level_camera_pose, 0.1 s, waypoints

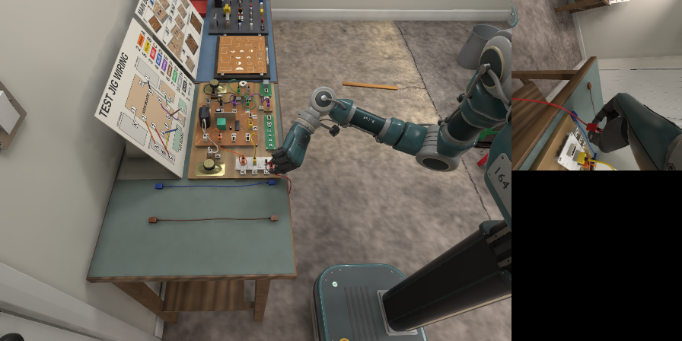R 59 706 505, -72 69 -5, 2 -5 -100, 4, tips 15 32 124, 16 58 125, 7 45 63, -10 43 56, -22 42 51. Base. Camera 1550, 1 82 57, 100 -1 0
R515677376428569495502495400004t500500500i500500500m500500500r500500500l500500500 B500500500

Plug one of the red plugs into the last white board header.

R514677376428569495502495400000t501514496i502487495l501499501 B500499500
